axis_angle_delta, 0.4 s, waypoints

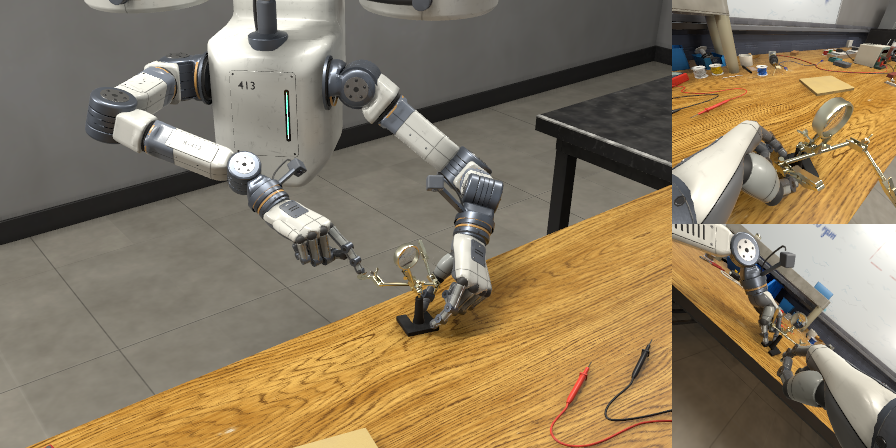R 440 188 46, 19 33 -92, 48 79 38, 0, tips 33 78 94, 29 110 122, 5 41 64, -10 38 59, -22 37 55. L 496 365 20, 30 -55 -78, -88 -47 -1, 19, tips 16 -24 124, 14 -70 125, 6 -45 63, -10 -42 56, -22 -42 51. Camera 1614 424 761, -87 -16 -46, -18 98 -2

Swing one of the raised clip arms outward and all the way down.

right position: 0.2 0.2 1.1; rotation: -0.84 0.46 -0.29 1.5; thumb: 0.0 0.1 0.0; index: -0.1 -0.5 0.2; middle: 0.0 0.0 0.0; ring: 0.0 0.0 0.0; little: 0.1 0.0 0.0
left position: -0.1 -0.2 -0.6; rotation: 0.01 1.00 -0.09 1.1; gripper: 0.3; thumb: 0.2 -2.6 -0.9; index: 0.4 2.6 -0.9; middle: 0.0 0.0 0.0; ring: 0.0 0.1 0.1; little: 0.0 0.0 0.0
